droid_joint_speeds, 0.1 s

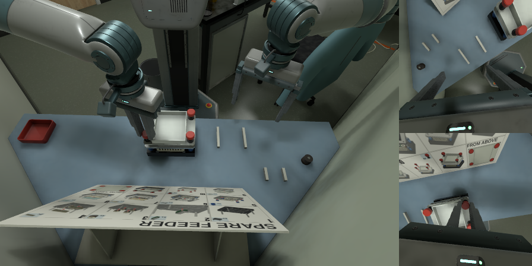R joints 103 17 -103 93 -78 80 -88, 611 -22 113, 0 0 -100, -33 -94 0, 24. L joints 94 56 -87 119 -85 95 -145, 521 296 128, 0 0 -100, -46 -89 0, 128. Torso joints 624. Base. Camera 921 121 578, -56 1 -83, -1 100 2

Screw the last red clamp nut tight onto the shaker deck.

[0.13, -0.04, -0.20, 0.00, 0.12, -0.17, 2.04, 1.00, 0.00, 0.00, 0.00, 0.00, 0.00, 0.00, 0.00, 0.00, 0.000, 0.000, 0.000, 0.00]
